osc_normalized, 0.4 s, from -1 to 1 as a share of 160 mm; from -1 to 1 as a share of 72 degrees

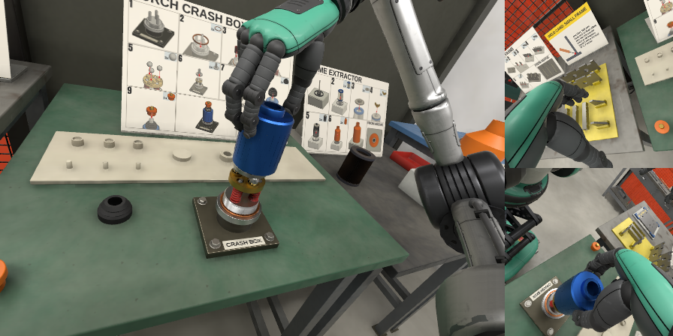R 435 -270 179, -2 -2 -100, -5 100 -1, 53, tips 14 12 124, 24 80 126, 7 79 126, -10 43 56, -22 42 51. L 469 83 285, 0 0 -100, -100 0 0, 96, tips 15 12 123, 21 -106 124, 4 -106 125, -13 -107 122, -28 -104 102. Base. Head -42 14. Camera 252 -63 273, 57 -65 -51, -61 -74 27

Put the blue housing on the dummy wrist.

[0.006, -0.002, -0.059, 0.000, 0.000, 0.000, 0.21, 0.000, 0.000, 0.000, 0.000, 0.000, 0.000, 0.000, 0.000, 0.000, 0.000, 0.000, 0.000, 0.000, 0.000, 0.000, 0.000, 0.000, 0.000, 0.000, 0.000, 0.000, -1.00, 0.000, 0.000, 0.000, 0.000, 0.000, 0.000, 0.000, 0.000, 0.000, 0.000, 0.000, 0.000, 0.000, 0.000, 0.000, 0.000, 0.000, 0.000, 0.000, 0.000]
